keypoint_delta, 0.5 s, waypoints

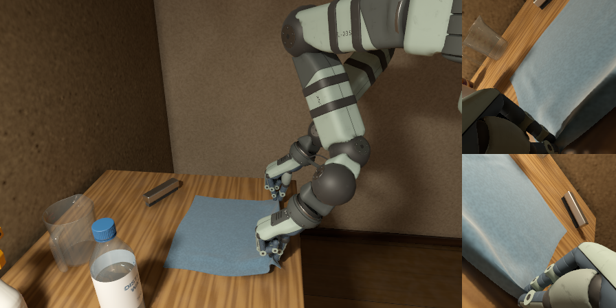R 107 470 684, 0 100 0, -99 0 15, 0, tips 12 34 106, 14 45 106, 5 37 62, -9 34 55. L 71 470 484, 1 100 -1, 99 -1 -16, 0, tips 10 -31 105, 14 -40 105, 5 -37 58, -9 -33 52. Camera 504, -1 45 89, 100 2 0

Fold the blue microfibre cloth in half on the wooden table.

R500498500500500500500500500t501518494i503484493m500500495r500500496 L500500498500500500500500500t504483494i503512495m500500496r500500497
